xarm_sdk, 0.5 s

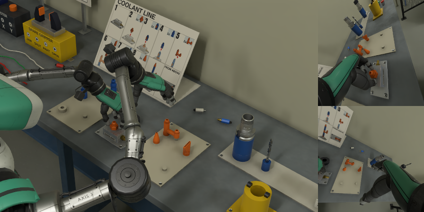R 558 -6 277, 0 0 -100, 100 0 0, 96, tips 15 -12 123, 21 106 124, 4 106 125, -13 107 122, -28 104 102. L 535 194 57, 0 0 -100, -73 68 0, 18, tips 11 -24 125, 19 -69 126, 6 -45 74, -9 -40 65, -21 -40 58. Camera -70 -1083 1249, 41 67 -62, 86 -50 3
right.set_servo_cartesian([557.5, -6.1, 277.5, -180.0, 0.0, 90.0])
right.set_gripper_position(850)
right.move_thumb(14.9, -12.0, 123.1)
right.move_index(21.1, 105.6, 124.2)
right.move_middle(3.9, 106.3, 125.3)
right.move_ring(-12.6, 106.7, 121.6)
right.move_little(-28.2, 104.3, 102.2)
left.set_servo_cartesian([534.6, 193.7, 57.2, -179.8, -0.1, -132.8])
left.set_gripper_position(161)
left.move_thumb(11.1, -24.0, 125.1)
left.move_index(19.3, -69.2, 126.0)
left.move_middle(6.5, -45.2, 73.9)
left.move_ring(-9.4, -40.2, 65.3)
left.move_little(-20.7, -40.5, 58.1)

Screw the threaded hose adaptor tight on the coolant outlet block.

right.set_servo_cartesian([557.5, -6.1, 277.4, -180.0, 0.0, 90.0])
left.set_servo_cartesian([534.6, 193.6, 57.1, -179.8, -0.1, -132.9])
left.set_gripper_position(0)
left.move_thumb(14.3, -37.4, 122.4)
left.move_index(17.0, -55.5, 123.3)
left.move_middle(6.5, -45.2, 74.0)
left.move_ring(-9.5, -40.2, 65.0)
left.move_little(-20.4, -40.5, 58.1)
